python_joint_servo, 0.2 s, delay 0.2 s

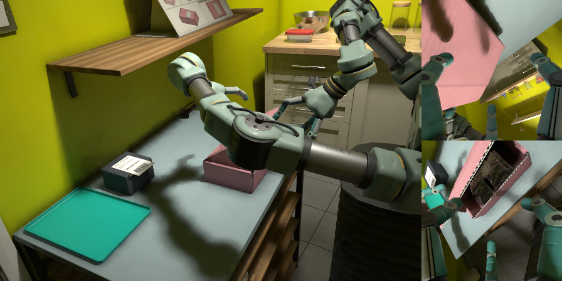R joints 132 13 -96 133 -121 94 85, 393 7 970, 61 9 -79, -78 -12 -62, 104, tips 0 -60 147, 52 30 147, -52 30 147. L joints 105 22 -86 58 -77 98 -2, 597 32 1004, -6 -67 -74, 98 -18 8, 133, tips 0 74 147, 64 -37 146, -64 -37 147. Torso joints 183. Base. Camera 159 848 1413, 46 -75 -48, -87 -48 -8
right.servo_j([2.312, 0.230, -1.682, 2.319, -2.118, 1.637, 1.480])
right.gripper.move(0.104)
right.move_thumb(0.000, -0.060, 0.147)
right.move_index(0.052, 0.030, 0.147)
right.move_middle(-0.052, 0.030, 0.147)
left.servo_j([1.841, 0.389, -1.510, 1.012, -1.347, 1.708, -0.042])
left.gripper.move(0.133)
left.move_thumb(0.000, 0.074, 0.147)
left.move_index(0.064, -0.037, 0.146)
left.move_middle(-0.064, -0.037, 0.147)
torso.move(0.183)
base.move(0.000, 0.000, 0.000)

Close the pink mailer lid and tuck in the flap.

right.servo_j([2.309, 0.232, -1.683, 2.314, -2.113, 1.634, 1.474])
right.gripper.move(0.103)
right.move_thumb(0.000, -0.059, 0.147)
right.move_index(0.052, 0.030, 0.146)
left.servo_j([1.745, 0.371, -1.433, 0.915, -1.307, 1.643, -0.338])
left.move_thumb(0.000, 0.075, 0.146)
left.move_index(0.065, -0.037, 0.146)
left.move_middle(-0.065, -0.037, 0.146)
